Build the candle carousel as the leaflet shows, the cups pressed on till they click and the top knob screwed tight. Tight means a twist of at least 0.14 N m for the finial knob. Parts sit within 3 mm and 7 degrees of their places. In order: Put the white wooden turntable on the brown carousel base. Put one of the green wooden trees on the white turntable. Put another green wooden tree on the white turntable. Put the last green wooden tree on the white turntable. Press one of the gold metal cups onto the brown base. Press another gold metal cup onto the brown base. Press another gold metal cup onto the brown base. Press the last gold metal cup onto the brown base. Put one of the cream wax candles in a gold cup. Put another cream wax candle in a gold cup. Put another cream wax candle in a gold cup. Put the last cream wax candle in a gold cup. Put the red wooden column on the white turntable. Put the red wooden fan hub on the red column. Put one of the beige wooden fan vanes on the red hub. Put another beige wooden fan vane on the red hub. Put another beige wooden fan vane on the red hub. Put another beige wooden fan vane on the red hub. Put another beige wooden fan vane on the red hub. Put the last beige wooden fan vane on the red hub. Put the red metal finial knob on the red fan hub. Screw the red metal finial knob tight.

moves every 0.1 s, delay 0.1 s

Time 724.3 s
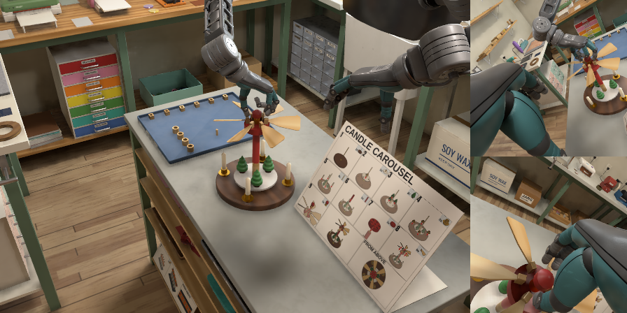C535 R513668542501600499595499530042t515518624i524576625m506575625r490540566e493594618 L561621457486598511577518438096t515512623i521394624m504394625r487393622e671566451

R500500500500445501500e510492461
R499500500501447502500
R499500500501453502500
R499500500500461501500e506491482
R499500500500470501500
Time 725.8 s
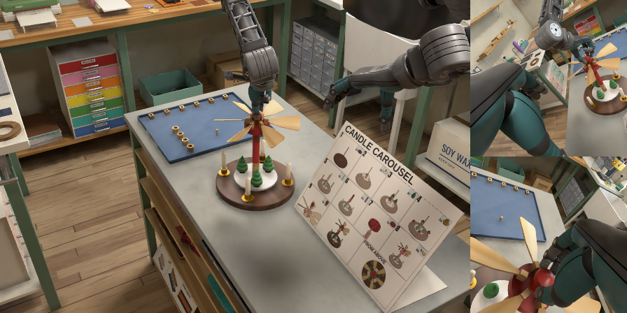C535 R513668542500600500512500599024t515527625i524566626m506566625r490540566e498588597 L561620457486598511577518438096t515512623i521394624m504394625r487393622e671566451

R501501500500502500500t501513496i499494498m500496497
R501500501500506500500r500500497
R500500501500512500500t501513496i499493498m500495498r500500497
R500500501500520500500t501513497
R500501501500529500500m500496499r500500497e496505510
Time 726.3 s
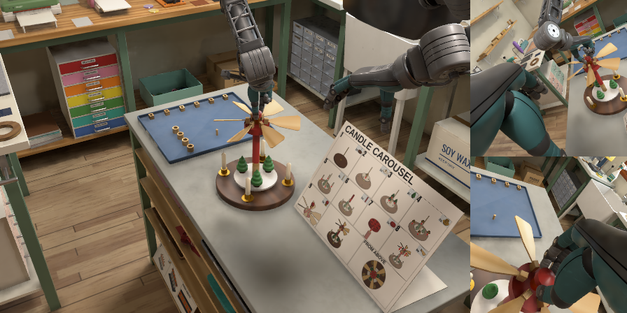C535 R513668542500600500524500597021t514529624i524565625m506565624r490540562e498590598 L561620457486598511577518439096t515512623i521394624m504394625r487393622e671566451

R501501500500538500500t502513497r500500497
R501501500500547500500e493509522
R501501501500553499500r500501498
R500501501500555499500e490505538
R500501500500555499500
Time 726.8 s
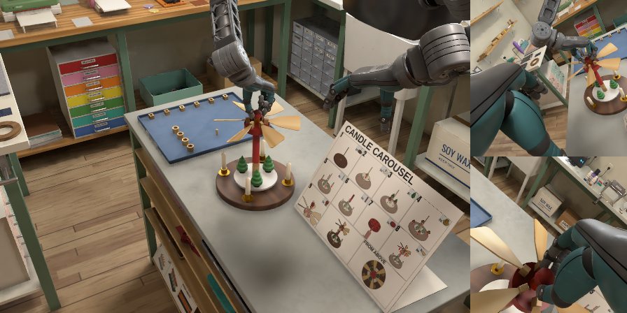C535 R513668542500600500585501553021t514529624i524565625m506565624r490541558e495593608 L560620457486598511577518438096t515512623i521394624m504394625r487393622e671566451

R501501500500555500500r500501498
R501501500499555500500e495502551
R501501500499555500500
R500501500499554499500r500502499e499492546
R500501500499553499500
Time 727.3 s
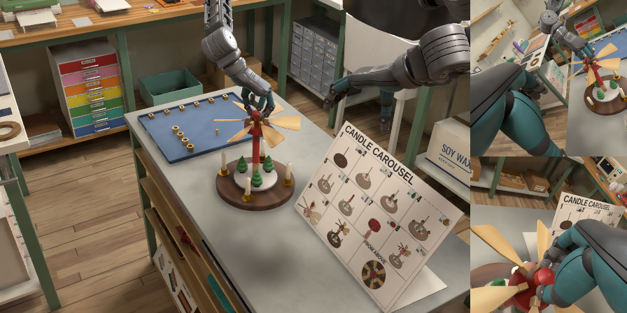C535 R513669542499600501591501459021t514529624i524565625m506565624r490542556e492594631 L560620457486598511577518439096t515512623i521394624m504394625r487393622e671566451

R500501500499550500500e500479531
R500500500499542500500
R500500499499535500500
R501500499500532500500e502497512
R501500499500532500500e505516516
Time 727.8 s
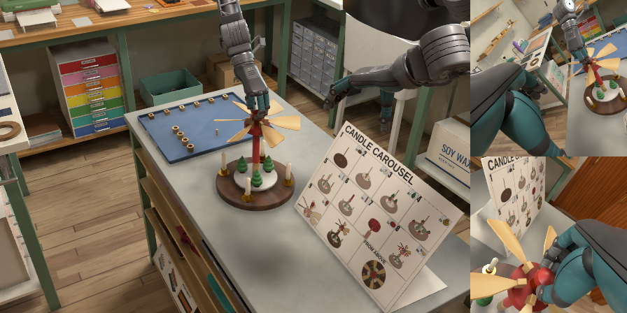C535 R513669542500600500537500407021t515529624i524565625m506565624r490544555e492586645 L561620457486598511577518439096t515512623i521394624m504394625r487393622e671566451

R501501499500534500500e510536520
R501500500500535500500e513543517
R500501500500539501500
R500501500500545501500
R500500499500550501500
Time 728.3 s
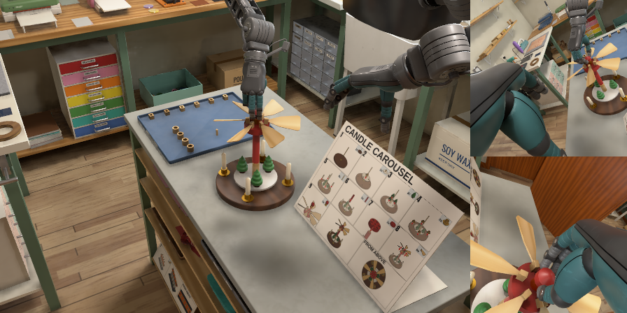C535 R513669543500600501475501403021t513529624i524565625m506565624r490544555e497600653 L561620457486598511577518439096t515512623i521394624m504394625r487393622e671566451

R500500499500553501500
R500500499500552501500t504513497e505530465
R500500499500547501500
R500500499500539501500e503516464
R500500499501530501500
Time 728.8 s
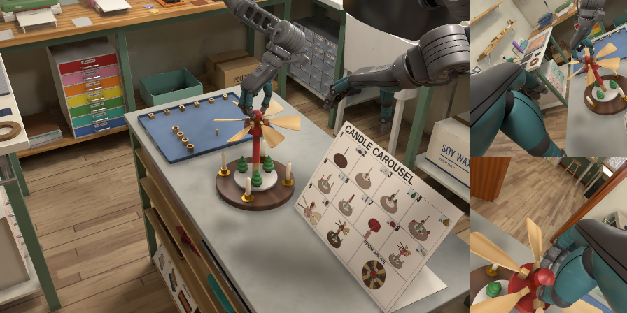C535 R513668542500600500410500457021t514529624i524565625m506565624r490544555e500616640 L561620457486598511577518438096t515512623i521394624m504394625r487393622e671566451

R499500499501519501500t502507498i500497499m500498499
R499500499501509500500t500501500i500499500m500499500
R499499500t500498500i500502500m500502500
R499498499t501496500i500505500m500504500
Rt501491500i500510500m500510500r500499502
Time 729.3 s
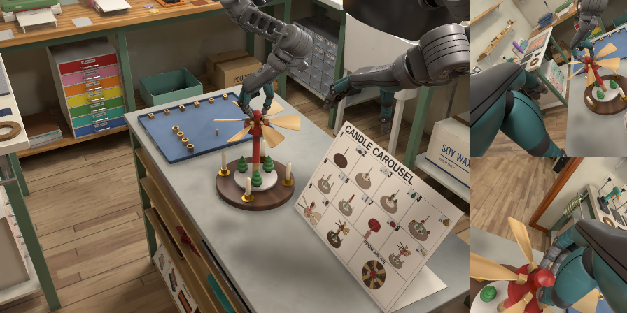C535 R513668542500600500402500479025t513526624i524566625m506566624r490544555e501619632 L561620457486598511577518438096t515512623i521394624m504394625r487393622e671566451

R500499500500498500500t502490500m500508501r500499505
R501500501500494500500t501494500m500506501r500499505
R500500501500487500500r500499505
R500500500501479500500r500499505e493485517
R499500501501470500500t500501500r500499504
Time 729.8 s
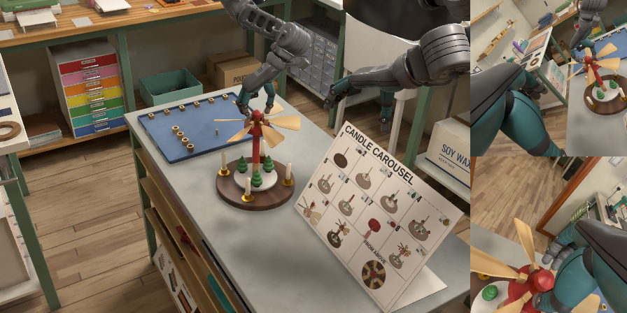C535 R513668542500600500406500466043t515517624i524575625m506575625r490542561e501618634 L561620457486598511577518438096t515512623i521394624m504394625r487393622e671566451

R500500501500461500500r500499504
R500501501500453500500r500499502e494473538
R500500501500449500500
R500499500499449499500
R500500500499452499500e494469514
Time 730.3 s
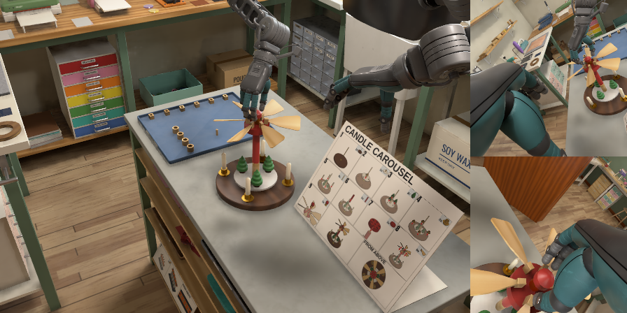C535 R513668542499600501455501411042t515518624i524575625m506575625r490541566e498606649 L560620457486598511577518439096t515512623i521394624m504394625r487393622e671566451

R500500500499458499500e491465502
R499499500500464499500
R499499500500467499500
R500500500500467499500
R500500499500467500500
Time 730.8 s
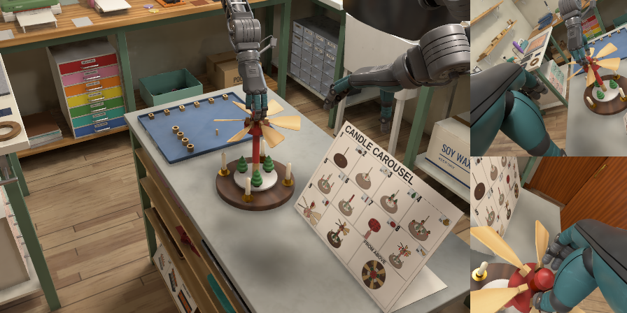C535 R513668543500600500523500403042t515518624i524575625m506575625r490540566e494591650 L560620457486598511577518438096t515512623i521394624m504394625r487393622e671566451

R500500499500467500500e497500485
R500499499500463500500
R500500500500458499500
R501500500500453499500e498511467
R501500500500449500500
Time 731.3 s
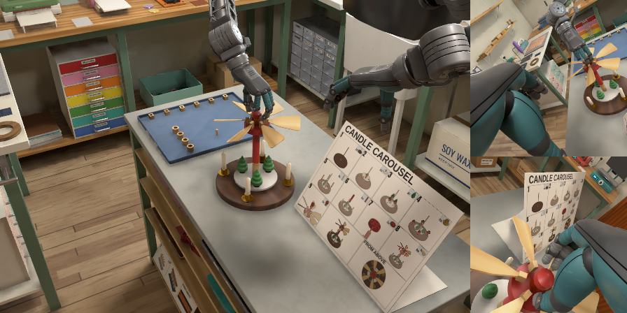C535 R513668543500600500578500437042t515518624i524575625m506575625r490540566e493592641 L561620457486598511577518438096t515512623i521394624m504394625r487393622e671566451

R499499499500446500500
R500500499500445500500e503503450
R500500499500445500500
R499501500500445501500e507495451
R499501500501445501500
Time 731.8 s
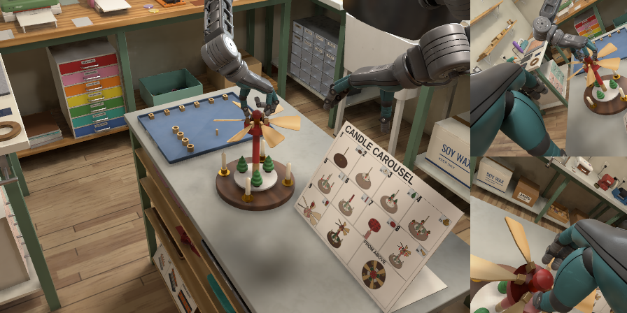C535 R513668542501600499596499528042t515518624i524575625m506575625r490540566e493595619 L560620457486598511577518438096t515512623i521394624m504394625r487393622e671566451

R499500500501445502500e510491459
R500500500500446502500
R499500500500452502500e507487475
R499500500501460501500
R499500500501470501500
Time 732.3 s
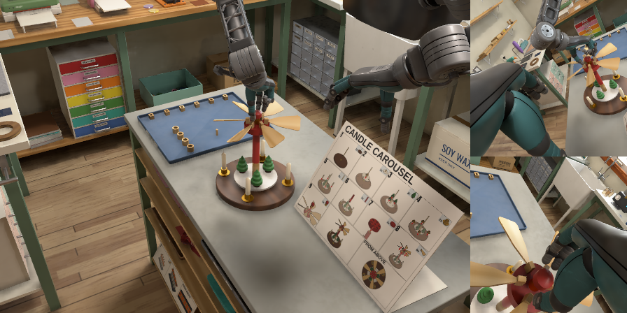C535 R513668542501600500537500593042t515518624i524575625m506575625r490540566e497591601 L561621457486598511577518438096t515512623i521394624m504394625r487393622e671566451

R500500500500479501500
R500500501500489501500
hold
R500500500500500500500
hold
Rt500508500i500493500m500492500
R500501500t500512500i500489500m500488500
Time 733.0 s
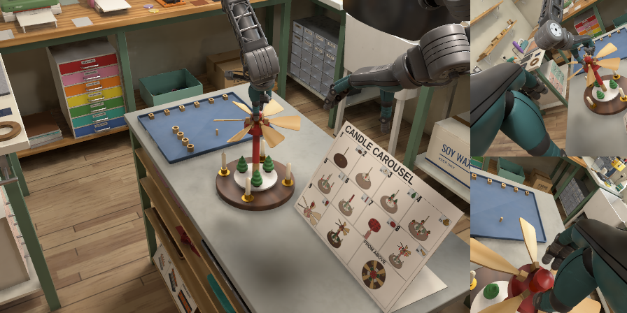C535 R513668542500600500512500599042t515518624i524575625m506575625r490540566e498589597 L561620457486598511577518439096t515512623i521394624m504394625r487393622e671566451

R499502500t500512500i500489500m500488500
R500502500t500502499i499500500m500499499
R500502500t501510497i499498499m500497498r500500499
R500502500500502500500t503523492i498492497m500491495r500500497
R500501500500505500500t504533487i498485495m499485494
